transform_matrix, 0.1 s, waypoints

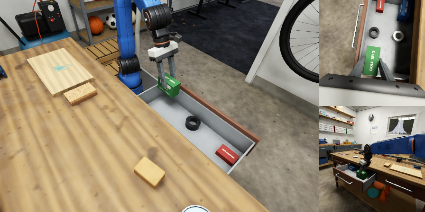R 821 -210 157, 33 0 -94, 0 -100 0, 48. Camera 1265 -701 691, -49 48 -73, 67 74 4
matrix: 0.942 0.001 0.335 0.821 0.000 -1.000 0.003 -0.210 0.335 -0.003 -0.942 0.157; gripper: 0.048

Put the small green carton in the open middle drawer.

matrix: 0.942 -0.004 0.335 0.821 -0.005 -1.000 0.002 -0.210 0.335 -0.004 -0.942 0.158; gripper: 0.039
